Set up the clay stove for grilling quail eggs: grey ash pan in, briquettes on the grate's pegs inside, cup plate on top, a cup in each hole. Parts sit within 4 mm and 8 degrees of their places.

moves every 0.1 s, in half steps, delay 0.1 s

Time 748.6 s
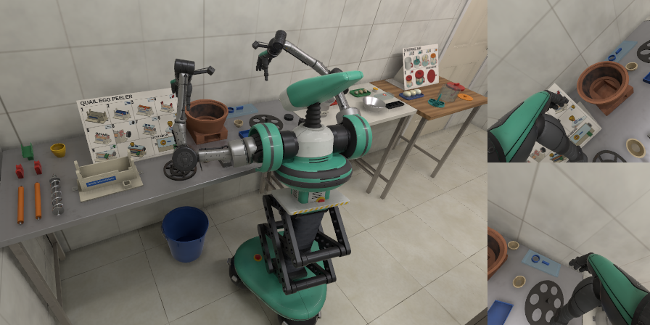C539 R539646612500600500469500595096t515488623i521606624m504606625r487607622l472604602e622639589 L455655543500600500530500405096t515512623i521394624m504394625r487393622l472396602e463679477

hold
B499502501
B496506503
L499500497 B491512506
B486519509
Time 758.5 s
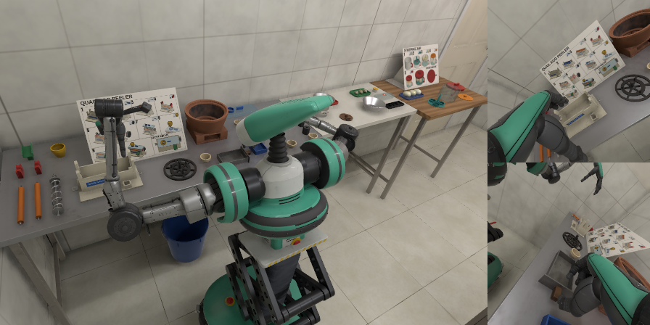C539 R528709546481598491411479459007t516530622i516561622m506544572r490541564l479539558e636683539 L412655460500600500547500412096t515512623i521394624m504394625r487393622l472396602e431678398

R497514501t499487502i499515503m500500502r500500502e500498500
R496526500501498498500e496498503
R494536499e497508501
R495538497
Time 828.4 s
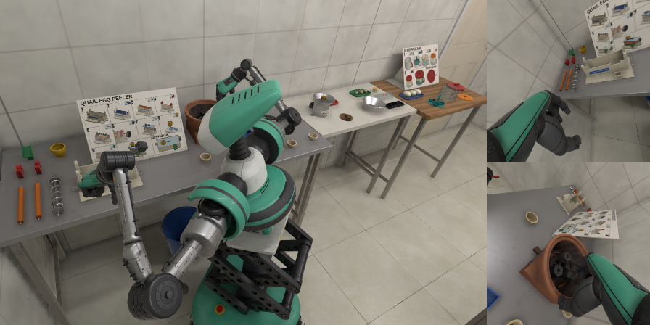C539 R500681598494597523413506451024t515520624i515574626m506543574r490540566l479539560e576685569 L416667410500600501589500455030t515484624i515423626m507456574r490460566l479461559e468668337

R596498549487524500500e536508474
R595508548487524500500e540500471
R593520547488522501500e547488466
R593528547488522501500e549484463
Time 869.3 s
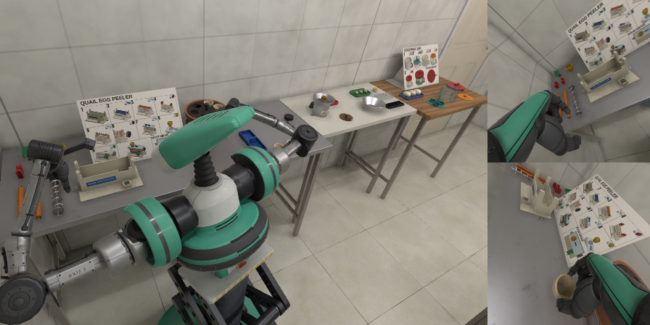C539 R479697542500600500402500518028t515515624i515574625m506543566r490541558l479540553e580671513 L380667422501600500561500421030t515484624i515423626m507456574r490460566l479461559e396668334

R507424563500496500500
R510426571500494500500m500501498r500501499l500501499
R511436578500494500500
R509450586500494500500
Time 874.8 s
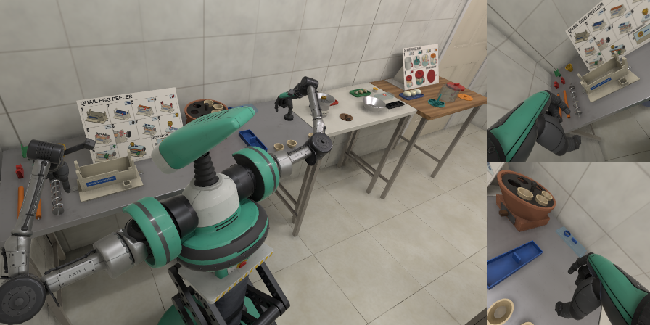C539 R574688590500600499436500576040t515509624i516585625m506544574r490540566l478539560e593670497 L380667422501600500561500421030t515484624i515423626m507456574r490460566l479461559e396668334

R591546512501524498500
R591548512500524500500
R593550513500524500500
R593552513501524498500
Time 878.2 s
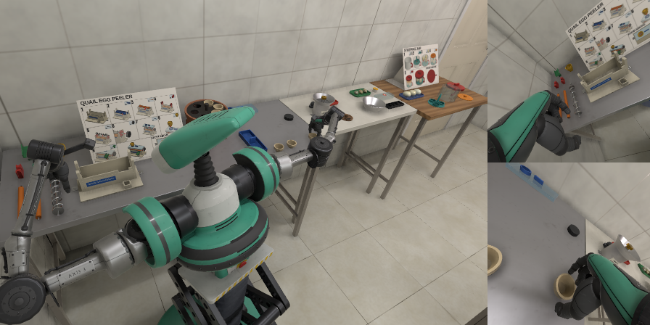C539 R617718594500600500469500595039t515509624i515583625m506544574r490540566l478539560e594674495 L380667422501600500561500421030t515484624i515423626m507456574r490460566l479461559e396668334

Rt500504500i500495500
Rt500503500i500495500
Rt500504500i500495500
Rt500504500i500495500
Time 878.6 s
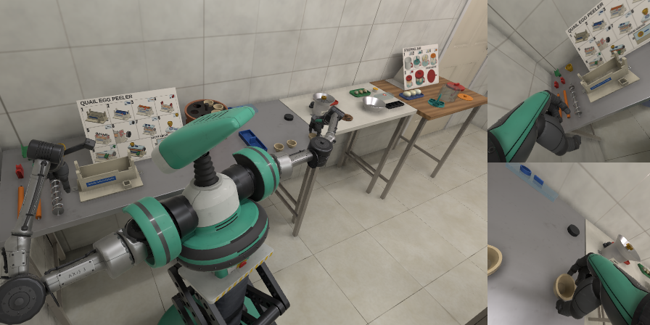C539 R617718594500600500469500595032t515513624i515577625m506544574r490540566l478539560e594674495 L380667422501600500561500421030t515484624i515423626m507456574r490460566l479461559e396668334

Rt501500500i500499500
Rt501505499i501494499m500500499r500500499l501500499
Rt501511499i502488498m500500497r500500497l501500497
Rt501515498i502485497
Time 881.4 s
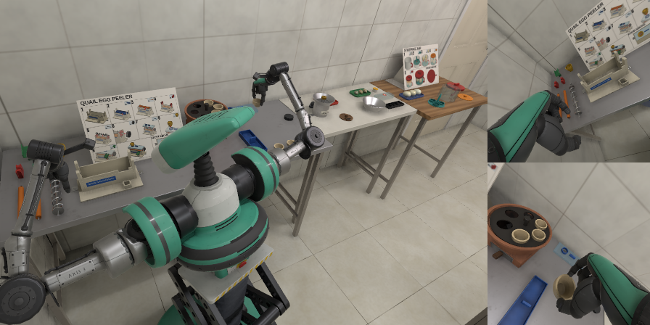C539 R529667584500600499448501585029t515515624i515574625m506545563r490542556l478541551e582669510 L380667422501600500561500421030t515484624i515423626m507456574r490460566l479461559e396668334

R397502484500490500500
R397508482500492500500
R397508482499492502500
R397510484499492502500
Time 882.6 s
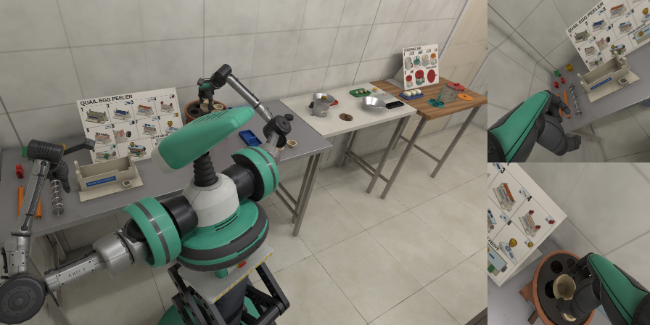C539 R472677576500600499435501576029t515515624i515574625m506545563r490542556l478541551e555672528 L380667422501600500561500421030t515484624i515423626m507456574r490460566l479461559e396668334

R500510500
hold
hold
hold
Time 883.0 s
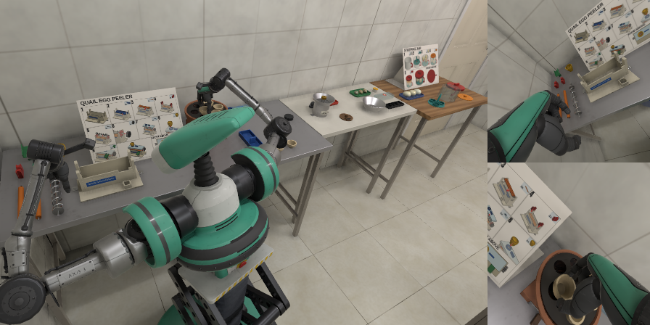C539 R472680576500600500435500576029t515515624i515574625m506545563r490542556l478541551e555673527 L380667422501600500561500421030t515484624i515423626m507456574r490460566l479461559e396668334

hold
hold
R502500501
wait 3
R500508500500498500500
R499520497
R499526497
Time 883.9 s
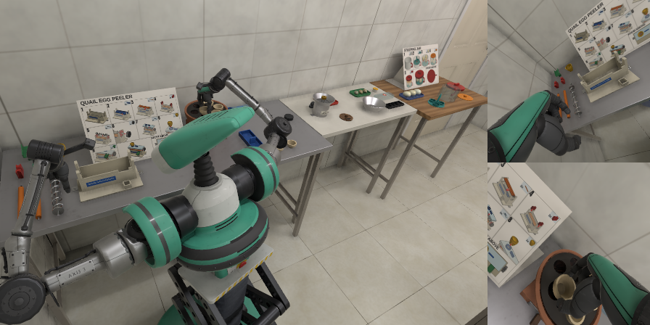C539 R472681577500600500435500576029t515515624i515574625m506545563r490542556l478541551e556674527 L380667422501600500561500421030t515484624i515423626m507456574r490460566l479461559e396668334

R499526497
R498522499
R500518500
R501510498
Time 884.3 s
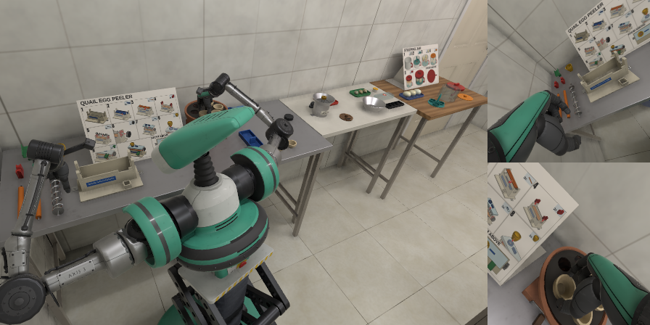C539 R471687576500600500434500576029t515515624i515574625m506545563r490542556l478541551e558675526 L380667422501600500561500421030t515484624i515423626m507456574r490460566l479461559e396668334

hold
hold
R500500500
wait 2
Rt500508499i501493499
Rt500501500i500499500
Rt500499500i500501500
Rt500498500i500502500
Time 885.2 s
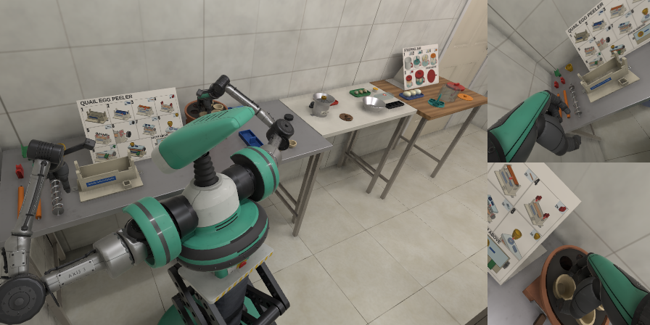C539 R471688576500600500434500576032t515513624i515576625m506545563r490542556l478541551e558675526 L380667422501600500561500421030t515484624i515423626m507456574r490460566l479461559e396668334

Rt500498500i500502500
Rt500498500i500503500
Rt500495500i500509500m500499504r500500503l500500502
Rt500497500i500509500m500499506r500499504l500499503
Ri500505500m500500506r500497504l501498506
Rm500500506r500499505
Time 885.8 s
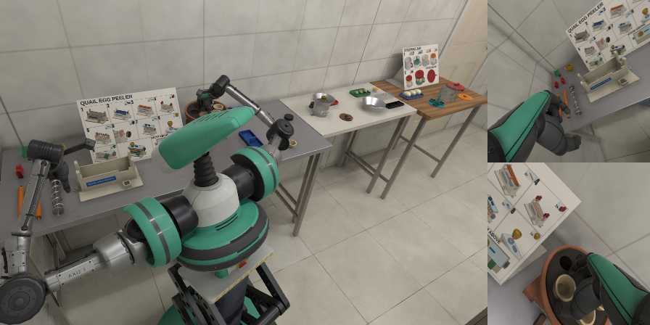C539 R471688576500600500434500576040t515509624i515585625m506544567r490542559l478541553e558675526 L380667422501600500561500421030t515484624i515423626m507456574r490460566l479461559e396668334

R500490500i500499500m500500505l500500503
R500478500m500499504r500501503l500500502
R512472499500498500500r500500502l500500502
R534476500500496500500r500500502
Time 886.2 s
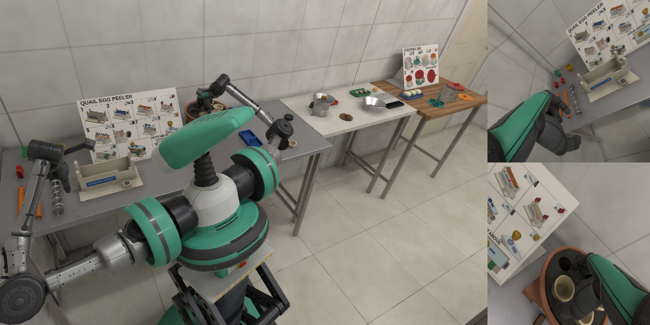C539 R471685576500600500434500575040t515509624i515584625m506543573r490541564l478540558e557674527 L380667422501600500561500421030t515484624i515423626m507456574r490460566l479461559e396668334

R561480501500494500500
R584484499500492500500r500500501
R599482500500490500500l500499501
R607480502498490499500
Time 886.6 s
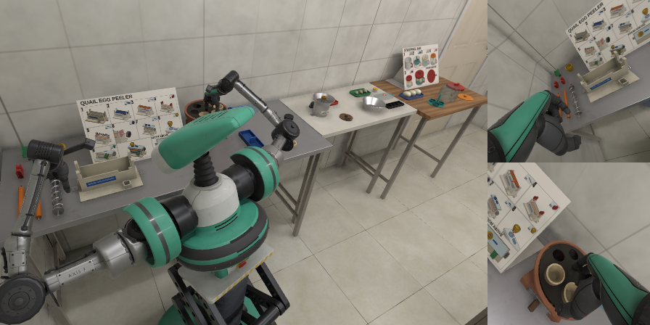C539 R486681576500600500431500572040t515509624i515584625m506543574r490541565l478540559e570672520 L380667422501600500561500421030t515484624i515423626m507456574r490460566l479461559e396668334

R610484502498490499500
R610488502500490500500
R608496501500490500500
R608504501498490499500
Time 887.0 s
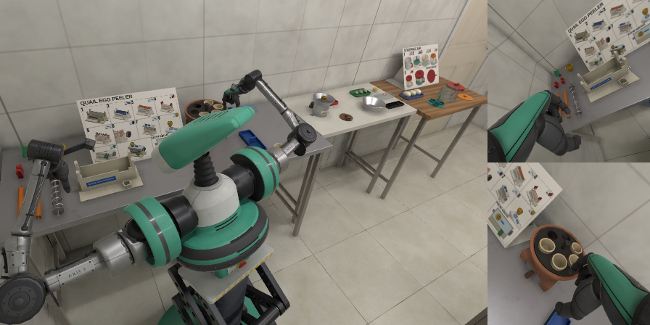C539 R509678576500600500425500567040t515509624i515584625m506543574r490541566l478539560e584668508 L380667422501600500561500421030t515484624i515423626m507456574r490460566l479461559e396668334

R608510501498490499500e548490444
R609516499500490500500e542496446
R606524500500490500500
R602536500498490499500
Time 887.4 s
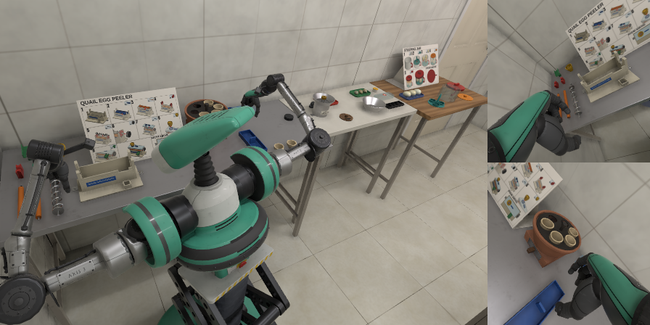C539 R532681575500600500421500561040t515509624i515584625m506543574r490541566l478539560e593667496 L380667422501600500561500421030t515484624i515423626m507456574r490460566l479461559e396668333

R599544500498490499500
R598548500500490500500
R596552499500490500500
R593556499499490497500
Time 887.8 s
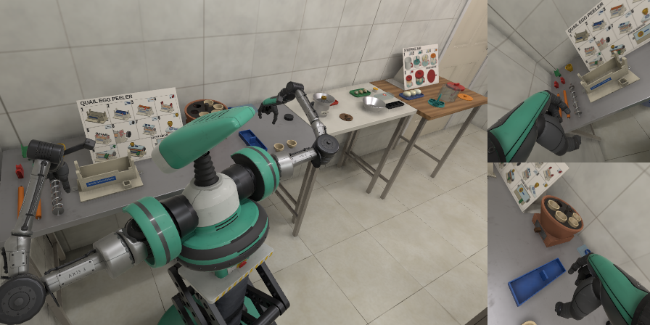C539 R554691575500600500416500555040t515509624i515584625m506543574r490541566l478539560e598667487 L380667422501600500561500421030t515484624i515423626m507456574r490460566l479461559e396668333

R590560500499492497500
R590562500500492500500
R586558500500492500500
R576550497501492498500
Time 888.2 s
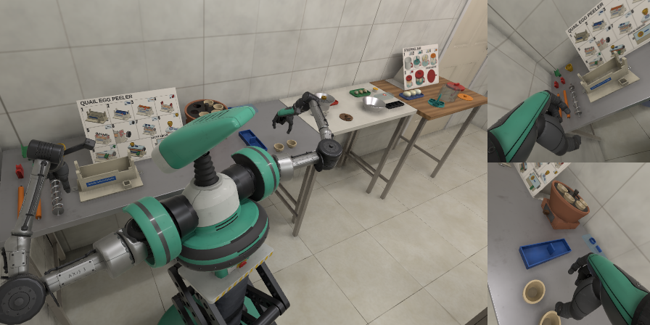C539 R573704574500600500413500549040t515509624i515584625m506543574r490541566l478539560e599669484 L380667422501600500561500421030t515484624i515423626m507456574r490460566l479461559e396668333

R558538497
R539526498500496500500
R521514500
R507506499
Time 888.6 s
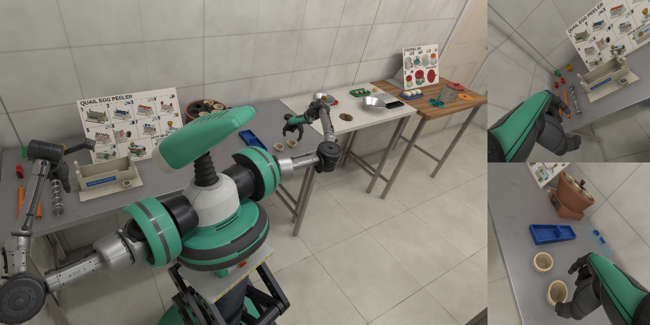C539 R585711574500600500411500546040t515509624i515584625m506543574r490541566l478539560e599670484 L380667422501600500561500421030t515484624i515423626m507456574r490460566l479461559e396668333

hold
R500498500
hold
R500506500t500496500i500504500
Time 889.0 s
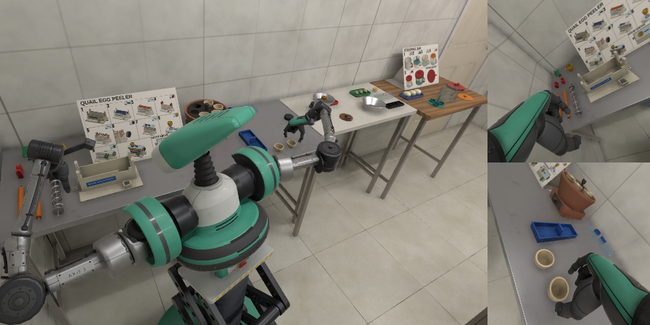C539 R585711574500600500411500545040t515509624i515584625m506543574r490541566l478539560e599670484 L380667422501600500561500421030t515484624i515423626m507456574r490460566l479461559e396668333

R499522497
R501530498500502500500
R504530497
R503522499i500501500
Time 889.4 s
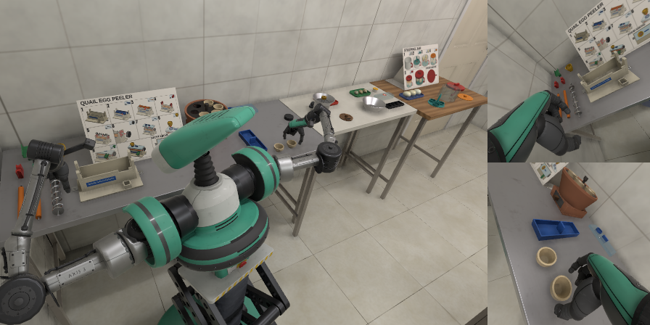C539 R585716574500600500411501546045t515505624i515588625m506543574r490541566l478539560e600671483 L380667422501600500561500421030t515484624i515423626m507456574r490460566l479461559e396668333

R501510498
hold
R500500500
hold
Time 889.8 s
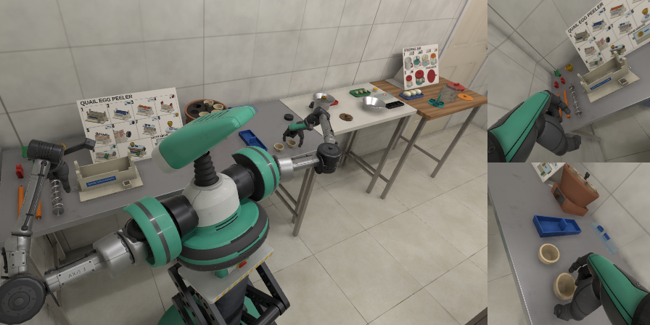C539 R585719574500600500411500546046t515505624i515589625m506543574r490541566l478539560e600672483 L380667422501600500561500421030t515484624i515423626m507456574r490460566l479461559e396668334

hold
Rt500502500i500497500
Rt500505500i500495500
Ri500495500
Rt500504500i500495500
Rt500504500i500495500
Rt500504500i500495500
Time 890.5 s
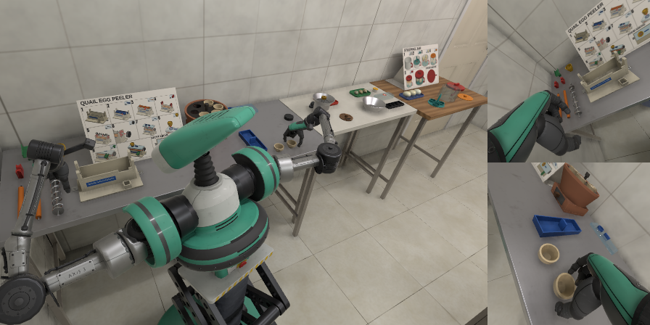C539 R585718574500600500411500546038t515510624i515582625m506543574r490541566l478539560e600672483 L380667422501600500561500421030t515484624i515423626m507456574r490460566l479461559e396668333

Rt500504500i500495500
Rt500503500i500495500
Rt500504500i500495500
Rt500501500i500498500
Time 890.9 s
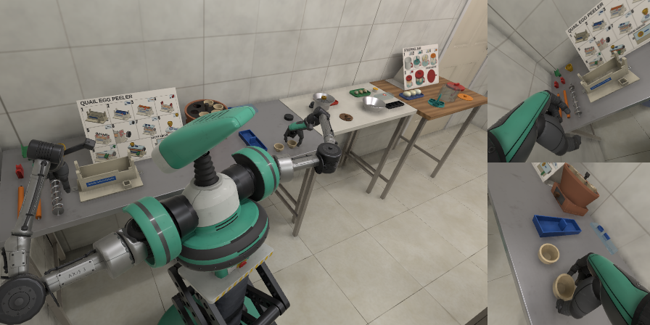C539 R585718574500600500411500546031t515514624i515576625m506543574r490541566l479539560e600672483 L380667422501600500561500421030t515484624i515423626m507456574r490460566l479461559e396668333

Rt501507499i501493499m500500499r500500499l501501498
Rt501512498i501488498m500500497r500500497
R500496500t501514498i502486498l501500497
R500484500t501515498i502485497m500500497r500500497l501500497
R496468498i502485497m500500497r500500497
R478458499500504500500t501515498m500500497l500500498
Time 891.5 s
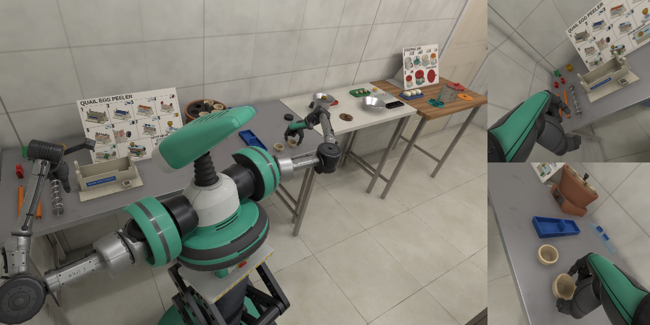C539 R585715574500600500411500546029t515515624i515575625m506543570r491541562l479539556e600671483 L380667422501600500561500421030t515484624i515423626m507456574r490460566l479461559e396668333

R453452503500508500500m500500497r499500497l500500498
R434444506500514500500
R422436506500516500500m500500497r500501497l500501498
R417432508500516500500
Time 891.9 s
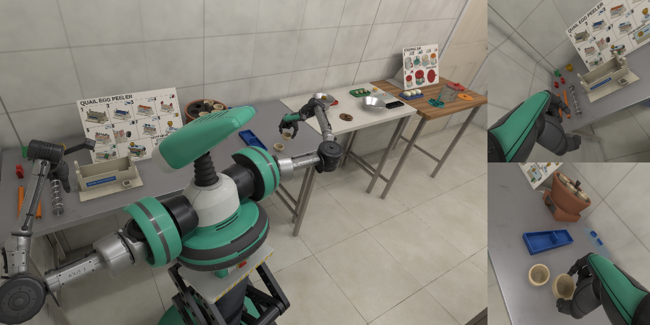C539 R572703575501600500416501554029t515515624i515575625m506543566r490541559l479540554e600668482 L380667422501600500561500421030t515484624i515423626m507456574r490460566l479461559e396668333

R415432507500516500500e493492514
R414432504500518500500m500501498r499501498l500501498
R414432504499518502500
R414432504499518502500
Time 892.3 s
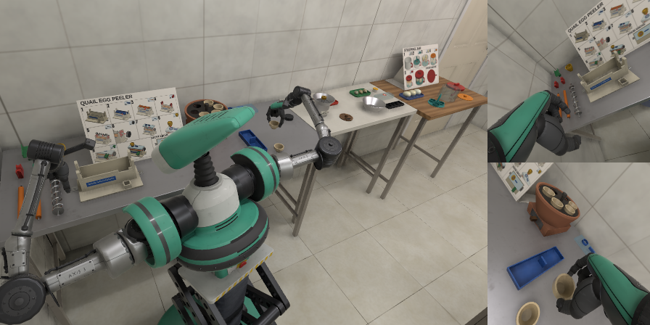C539 R554689576501600499424501564029t515515624i515575625m506544563r490542556l478541551e598666487 L380667422501600500561500421030t515484624i515423626m507456574r490460566l479461559e396668334

R411434505500518500500
R410442504500518500500
R407448505500518500500
R404454506502520501500
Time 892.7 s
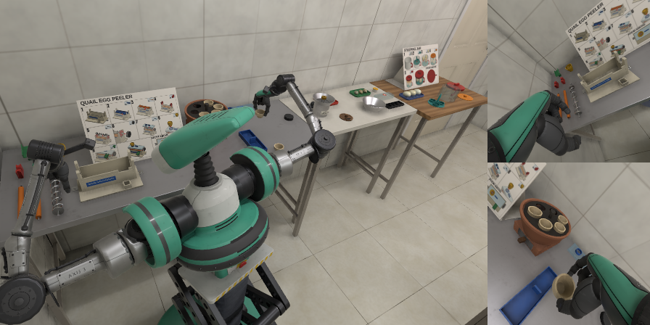C539 R535676578501600499433501574029t515515624i515575625m506544563r490542556l478541551e592665498 L380667422501600500561500421030t515484624i515423626m507456574r490460566l479461559e396668334

R400458506502520501500
R397468507500520500500
R396476508500522500500
R393488509500522500500e412524571
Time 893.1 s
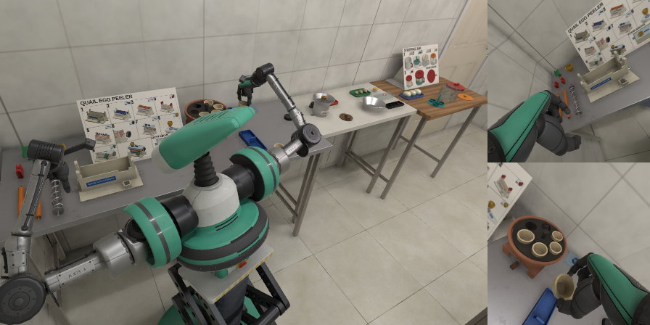C539 R513669580500600499445501584029t515515624i515575625m506544563r490542556l478541551e577670515 L380667422500600500561500421030t515484624i515423626m507456574r490460566l479461559e396668334

R390494507500522500500
R391500506502522501500
R393506505502522501500
R395510506501522498500
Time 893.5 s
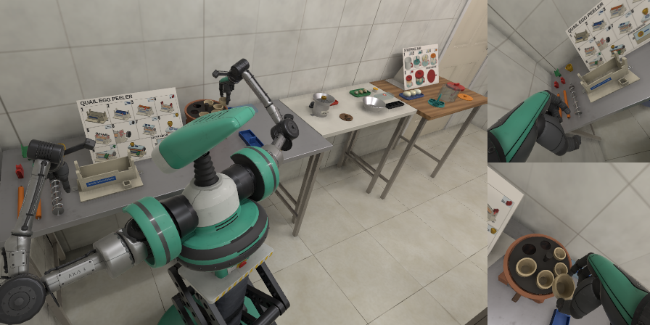C539 R490669582500600499460501592029t515515624i515575625m506544563r490542556l478541551e558673526 L380667422501600500561500421030t515484624i515423626m507456574r490460566l479461559e396668334

R395512506501522498500
R395516506502522501500
R400520508502520501500
R418530506500516500500
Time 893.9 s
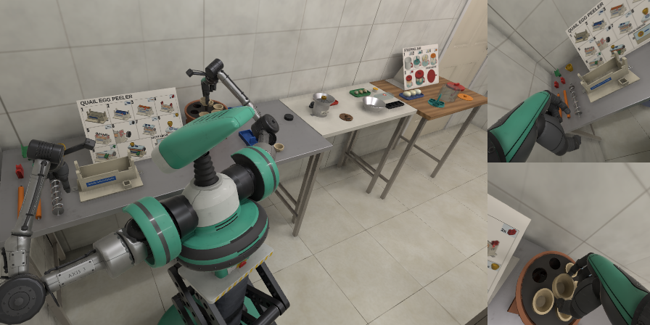C539 R467672584500600499475501597029t515515624i515575625m506544563r490542556l478541551e537673531 L380667422501600500561500421030t515484624i515423626m507456574r490460566l479461559e396668334

R437538503500512500500
R468538501502506501500
R490532502502502501500
R502516501
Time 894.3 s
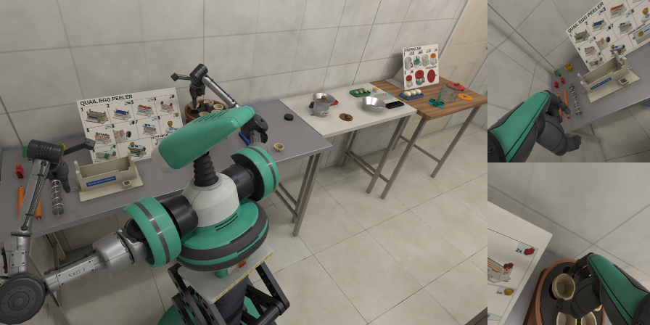C539 R459680584500600499481501598029t515515624i515575625m506544563r490542556l478541551e531675531 L380667422501600500561500421030t515484624i515423626m507456574r490460566l479461559e396668334

hold
hold
hold
R504508500e509498500
R506518501e516502499
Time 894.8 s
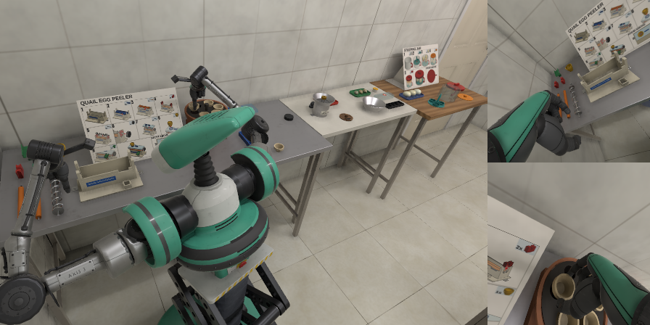C539 R459681584500600499481501598029t515515624i515575625m506544563r490542556l478541551e532675531 L380667422501600500561500421030t515484624i515423626m507456574r490460566l479461559e396668334

R506522501
R504524500501500498500
R500522500
R498518499
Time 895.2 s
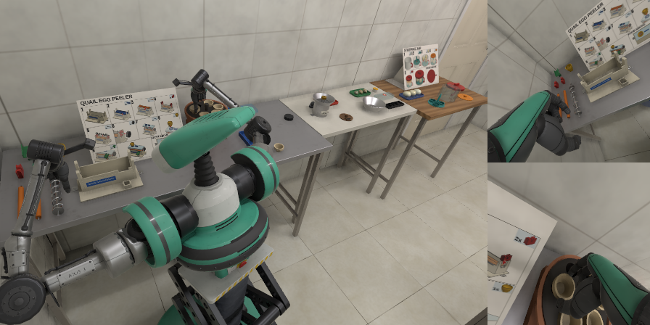C539 R460686585501600500481500598029t515515624i515575625m506544563r490542556l478541551e534677531 L380667422501600500561500421030t515484624i515423626m507456574r490460566l479461559e396668333

R500508500
hold
hold
R501500498
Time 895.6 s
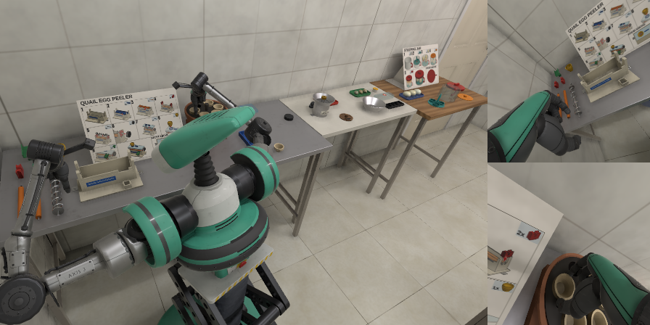C539 R460688585501600500481500598029t515515624i515575625m506544563r490542556l478541551e535678531 L380667422501600500561500421030t515484624i515423626m507456574r490460566l479461559e396668333

Rt501512499i501489499r500501500
Rt500504500i500496500
Rt500499500i500501500r500499500
Rt500499500r500499500
Rt500498500i500502500
Rt500498500i500502500
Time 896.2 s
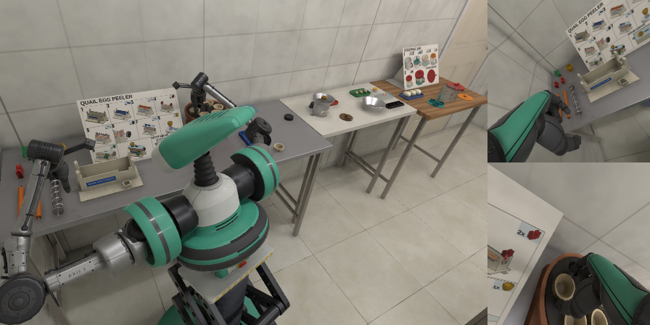C539 R460688585501600500481500598032t515513624i515577625m506544563r490541556l478541551e535678531 L380667422501600500561500421030t515484624i515423626m507456574r490460566l479461559e396668333

Rt500495500i500507500m500500502r500500501l500499501
Rt500496500i500508500m500499506r500498503l501498503
Rt500498500i500505500m500500506r500499506l501499505
Rm500500506r500499504l500499504
